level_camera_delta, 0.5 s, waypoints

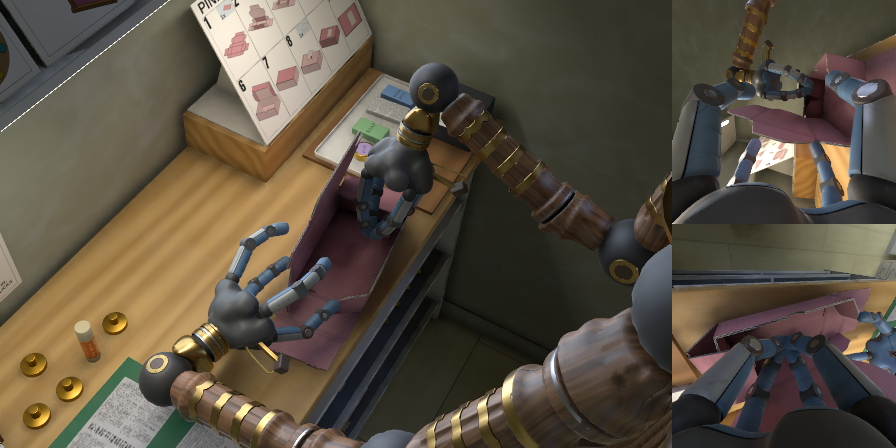R 111 1108 923, -28 91 -30, -91 -36 -22, 0, tips 0 -8 179, 10 1 179, 1 11 181, -9 2 180. L -20 1060 794, 70 -9 70, 55 70 -46, 138, tips 0 88 183, 66 0 182, 0 -70 183, -79 0 184. Base. Camera 1983, 3 77 64, 100 -4 0

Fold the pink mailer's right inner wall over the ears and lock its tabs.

R500500500500500500500t500524483i466499474m500463472r537498473 L501500501500500500540t500509496i529500497m500475496r483500495 B500500500
